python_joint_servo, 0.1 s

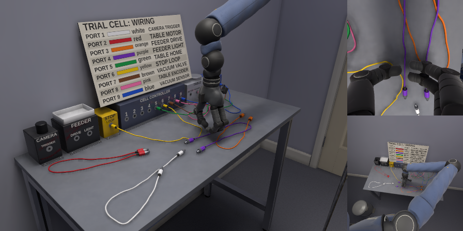R joints 86 61 -115 123 -67 -17 4, 539 -363 28, 0 -1 -100, -82 57 -1, 14, tips 0 -19 158, 15 18 160, -15 17 160. Torso joints 789. Camera 329 552 505, 33 -85 -41, -93 -36 0
arm.servo_j([1.506, 1.065, -2.013, 2.151, -1.173, -0.304, 0.069])
arm.gripper.move(0.014)
arm.move_thumb(0.000, -0.019, 0.158)
arm.move_index(0.015, 0.018, 0.160)
arm.move_middle(-0.015, 0.017, 0.160)
torso.move(0.789)

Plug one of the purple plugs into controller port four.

arm.servo_j([1.488, 1.082, -2.018, 2.146, -1.148, -0.324, 0.011])
arm.move_index(0.015, 0.017, 0.160)
